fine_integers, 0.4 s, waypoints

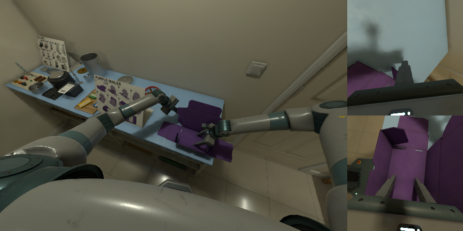R 483 -75 18, 7 41 -91, 99 -17 0, 66. L 663 79 51, 24 -50 -83, 69 -52 51, 0. Base. Head 12 54. Camera 126 14 765, 57 12 -81, 21 -98 0
48340,-7480,1837,-21675,-18237,-4690,6560,66302,7920,5092,23295,10563,135,0,0,0,0,2089,9413

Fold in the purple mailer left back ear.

47908,-7403,372,-21733,-18222,-4633,6560,61868,8806,4699,23870,9485,459,0,-2,3,0,2063,9401
